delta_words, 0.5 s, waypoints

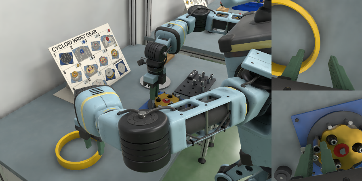R 78 598 882, 0 100 0, 55 0 84, 15. L -144 622 599, 0 100 0, 84 0 -55, 47. Base. Camera 688, 0 54 84, 100 0 0

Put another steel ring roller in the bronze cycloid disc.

R right 1 down 8 near 1 close 15 L right 0 B500500500
